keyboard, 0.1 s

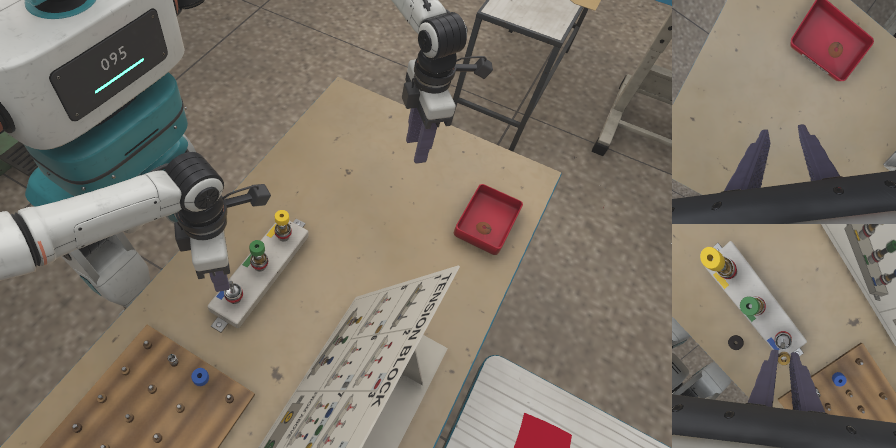R -169 808 436, -1 100 0, 23 0 -97, 18. L 187 786 725, 0 100 0, 21 0 -98, 44. Base. Camera 915, 3 83 56, 100 -3 0

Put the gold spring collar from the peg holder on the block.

R> d3 f3 w2 x4
